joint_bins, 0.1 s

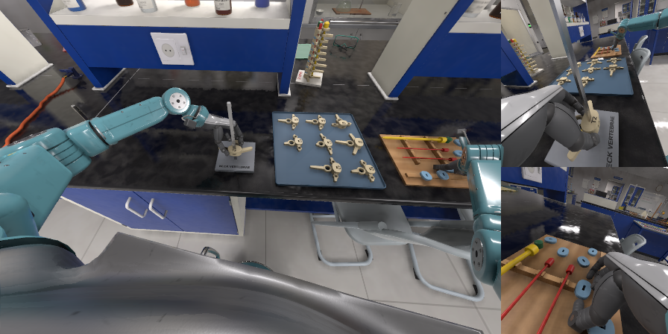R joints 48 34 -9 47 -1 -59 89, 609 -599 6, 44 2 -90, 4 -100 -1, 29, tips 16 17 107, 16 77 108, 6 43 75. L joints 58 50 -61 92 99 -55 -6, 479 160 68, -31 -35 -88, -74 67 -1, 23, tips 15 -20 124, 15 -72 125, 6 -44 66. Torso joints 362. Base. Head 13 55. Camera 120 16 507, 56 13 -82, 23 -97 0

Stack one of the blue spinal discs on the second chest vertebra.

128 128 128 128 128 128 128 77 128 128 128 128 128 128 128 128 128 125 126 127 125 127 131 126 22 128 127 128 129 129 128 128 128 128 128 128 128 128 128 128
